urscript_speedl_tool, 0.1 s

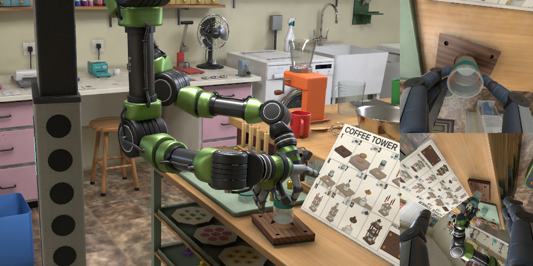R 214 499 1282, 39 62 68, -84 55 -3, 126, tips 0 -75 146, 12 74 147, -12 74 147. L 252 617 1523, 0 100 0, 45 0 -89, 49, tips 0 33 145, 12 -32 147, -12 -34 147. Base. Camera 725, 1 27 96, 100 -2 0

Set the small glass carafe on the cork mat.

speedl(in_tool([0.000, 0.000, 0.000, 0.00, 0.00, 0.00]), a=5) # right
rq_move(0) # right
set_thumb([0.000, 0.000, 0.000]) # right
set_index([0.000, 0.000, 0.000]) # right
set_middle([0.000, 0.000, 0.000]) # right
speedl(in_tool([0.011, 0.000, 0.032, 0.11, 0.03, -0.01]), a=5) # left
rq_move(186) # left
set_thumb([0.000, 0.000, 0.000]) # left
set_index([0.000, 0.000, 0.000]) # left
set_middle([0.000, 0.000, 0.000]) # left
set_base([0.000, 0.000, 0.00])
